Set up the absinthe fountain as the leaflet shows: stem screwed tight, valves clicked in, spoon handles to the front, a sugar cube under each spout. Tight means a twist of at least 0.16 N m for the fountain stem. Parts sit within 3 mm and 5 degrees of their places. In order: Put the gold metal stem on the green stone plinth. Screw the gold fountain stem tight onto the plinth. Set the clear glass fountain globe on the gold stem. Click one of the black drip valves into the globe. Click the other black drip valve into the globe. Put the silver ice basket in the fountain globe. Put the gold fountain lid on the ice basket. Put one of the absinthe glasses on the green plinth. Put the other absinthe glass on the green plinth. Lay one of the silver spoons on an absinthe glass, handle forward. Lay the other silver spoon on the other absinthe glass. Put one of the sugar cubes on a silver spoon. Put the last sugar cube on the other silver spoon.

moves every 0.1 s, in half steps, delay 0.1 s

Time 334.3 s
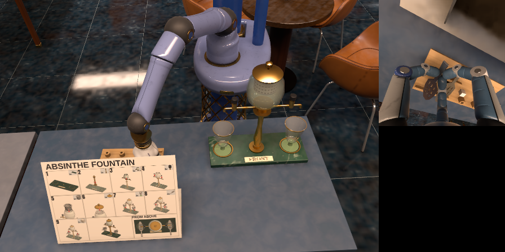C548 R453754427500600500400500504007t500486632i508505628m492506630e488642482

hold
R500498500
hold
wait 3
R500502500
R500504500
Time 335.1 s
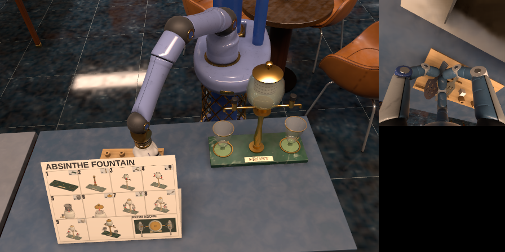C548 R453754427500600500400500504007t500486632i508505628m492506630e488642482

R500504500
R501506502
R503508501
R503510501
R502512499
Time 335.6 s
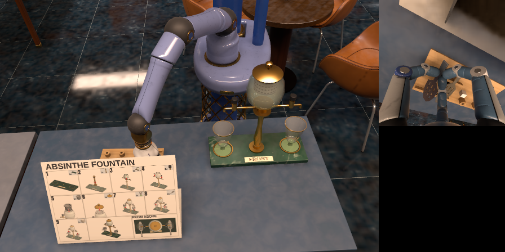C548 R454756427500600500400500504007t500486632i509505629m492506630e487643481

R500510500
R503508501
R503508501
R503510503
R503510503
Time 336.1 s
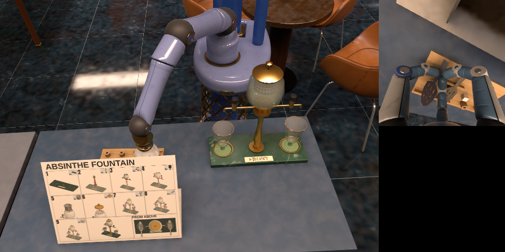C548 R454759427500600500400500504007t500486632i509505629m492506629e487645480

R506508504
R508504504
R509504503
R508504504
R506504504
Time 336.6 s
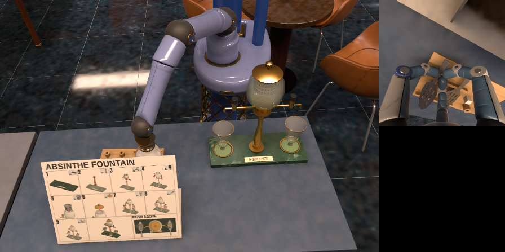C548 R456760428500600500400500504007t500486632i509505629m492506629e488644480

R503504503
hold
hold
R500500500
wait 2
R503500501
hold
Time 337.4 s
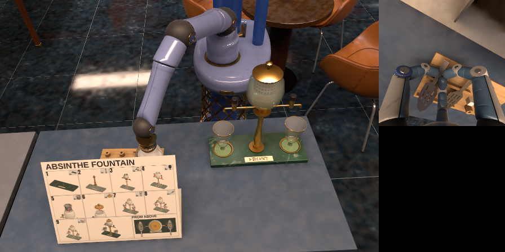C548 R456761428500600500400500504007t500486632i509505629m493506629e488644480

R504502501
Rt500504498i499499500m500498501
Rt500502499i501500501m498500502
R502500499t500498500i505502502m494502503
Rt500495500i507504503m491503503
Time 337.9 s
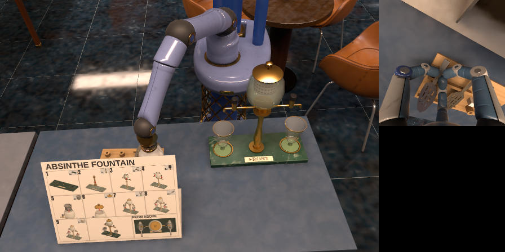C548 R457762429500600500400500504007t500486633i509506630m492506630e488644480

Rt500495500i507504502m491503502
Rt500496500m493503501
Rm497501501
Rm500500501
Rm501500500
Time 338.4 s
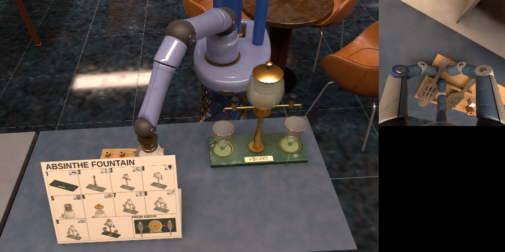C548 R457762428500600500400500504023t500480632i517510632m483510633e489644480

R500496500t500501500
R501490502t500497500i502501500m498502500
R499486504500496500500t500492500i507504500m493504500
R500486506502494499500t500488500i510506500m490506500
R499490511502488499500
R499496515503484501500
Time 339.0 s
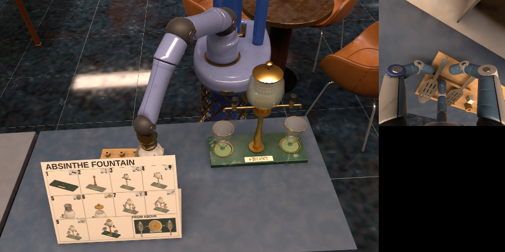C548 R457759429500600500400500501040t500471633i524514632m476514633e489642481

R498496520503482501500i502501500
R498496520504482499500
R498496520504480499500
R498496520504480499500
R499496522502480499500
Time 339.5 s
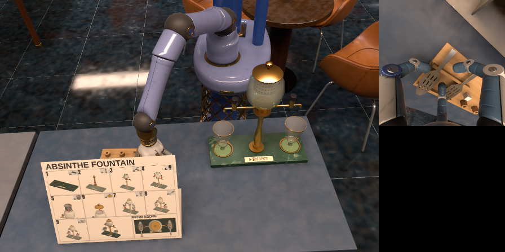C548 R457758435500600503401500484047t500468632i527516633m473516633e487639483

R498496520502482499500
R501498515502486499500
R501498510502490499500
R500500506502494499500
hold
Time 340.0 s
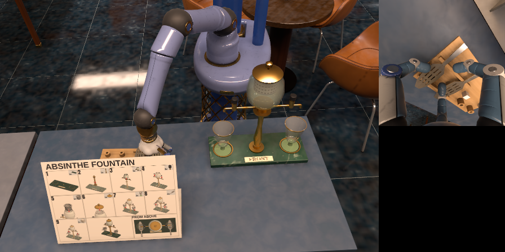C548 R457757439500600504404501471047t500468632i527516633m473516633e486637485

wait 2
Rt500498501i502501502m497501502
R500502500
R499506498t500499501i502501502m498501502
R499510498
R500510500t500500501
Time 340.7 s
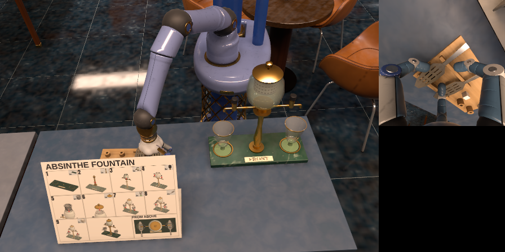C548 R457759439500600505405501470051t500467633i529517635m471517635e486638484

R500510500
R499510498t500499501
R499512498
R500510500
R501508502
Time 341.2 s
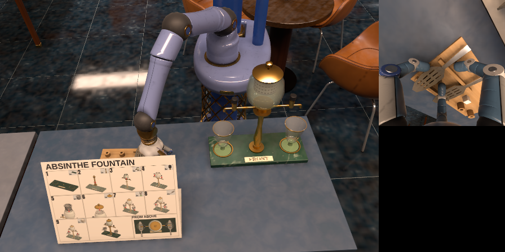C548 R456762438500600505405502470052t500466635i529517635m471517635e486640484

R500504500
R500502500
hold
hold
hold
R503500501501496502500t500502499i499499499m501499499
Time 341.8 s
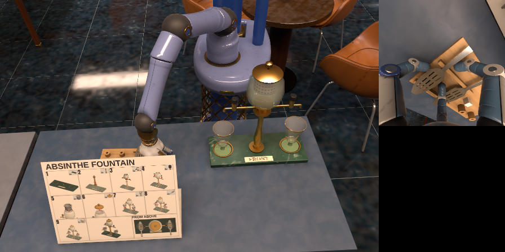C548 R456763438500600505405501470052t500466635i529517635m471517635e485641483

R505500503501492502500t500504498i496497498m505497498
R504500501500494500500t500505498i496498498
Ri497498499
Rt500498501i496498499m501499499
Rt500499501m503498498
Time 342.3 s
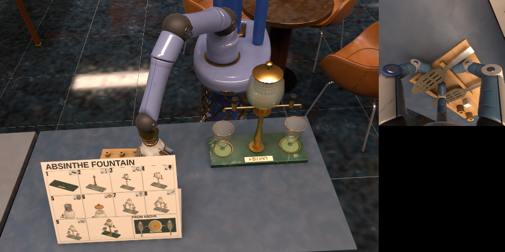C548 R457763439499600505406501467044t500469633i525515633m474515633e486641483

Rt500502500i495497497m506496497
Rt500505498i494496496m508495496
Rm506496497
Rt500505496i496497498
Rt500507497i495497499m505495499
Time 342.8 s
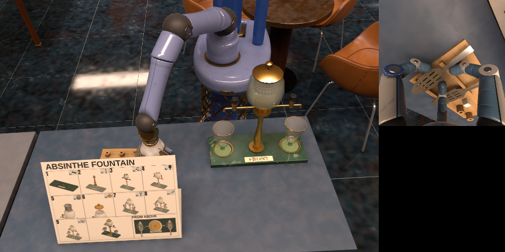C548 R457763439499600505406501467037t500469633i521512630m479513631e486641483

Rt500505498i497498500m503496500
Ri496497499m504495499
R501500502t500505498i495497498m505494498
R500500500m505494497
R500498500i495496497
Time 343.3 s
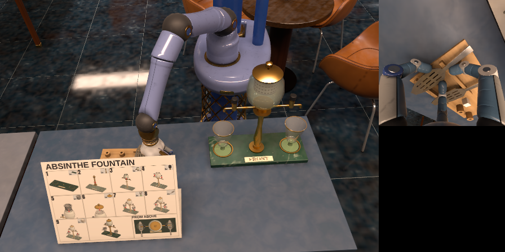C548 R457762438499600505406501467036t500470632i520512632m479514632e486640483

hold
R501496502m505493496
hold
R500496500t500505499i496498499m506496498
R500496500t500504499i500500501m505496498
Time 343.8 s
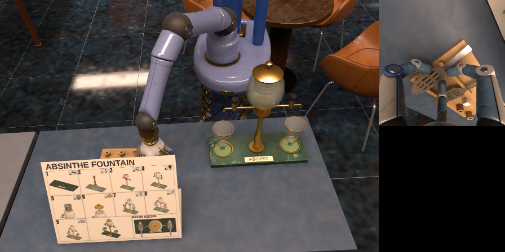C548 R457762439499600505406501467031t500471632i516508629m480513632e486640484

R500496500
R500496500i502502501m503496498
R500494500t500502499i502502502m501497499
R500494500i503502501
R500494500i502501501m500497499
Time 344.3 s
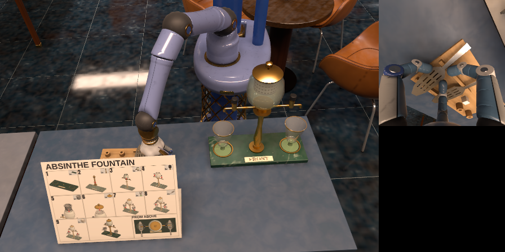C548 R457761439499600505406501467032t500471633i518510631m481514632e486639484

R500494500i502501501
R500494500t500503498i499499499m503496498
R500494500i498499499m504496498
Rt500504499i500500499m502497499
Ri501501500m500498499
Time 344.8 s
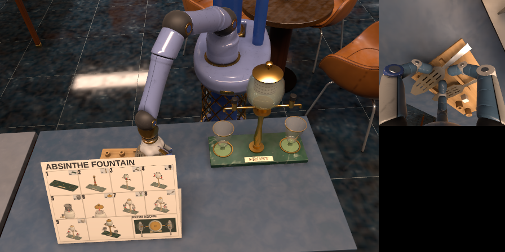C548 R457759439499600505406501467032t500472632i518510631m481513632e486638484

Rt500503499i502501501
Rt500502499i502501501m500498499
Ri502501501
Rt500501500m500499500
hold
hold
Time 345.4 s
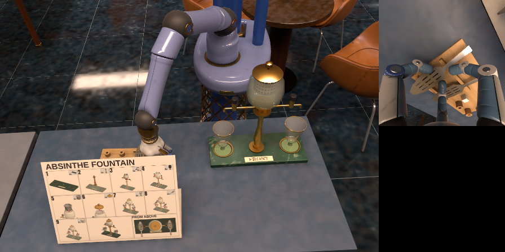C548 R457759439499600505406501467034t500473633i520512632m479513633e486638484

hold
hold
Rm500499500
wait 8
Rt500501499i498499500m503498499
Rt500502499i497498500m503497499
hold
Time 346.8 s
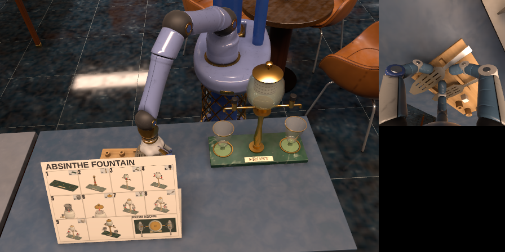C548 R457759439499600505406501467033t500473633i520511632m480513633e486638484

Rm502498499
R500498500t500502501i502501501m499501501
R500496500m498501501
hold
Rt500501500
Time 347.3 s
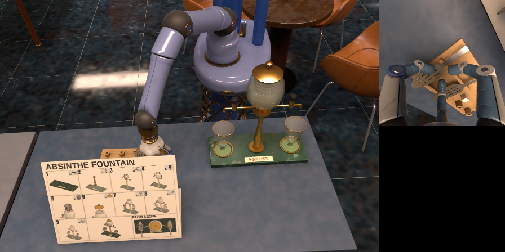C548 R457759439499600505406501467030t500476633i519511632m481511633e487638484

hold
R500496500
R500490500
R502484499498498501500
R504478501494494500500
R505474503489488499500
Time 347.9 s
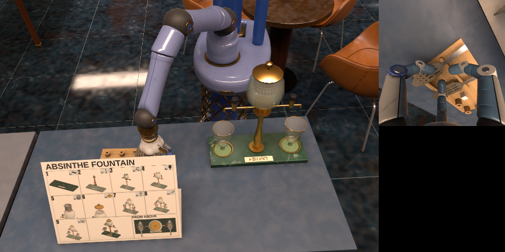C548 R458757438499600504406500466030t500477633i520511633m480511633e487635486

R503472503487484500500
R503474503485482501500
R506476504483480499500
R508478504485484499500
R505484503489488499500
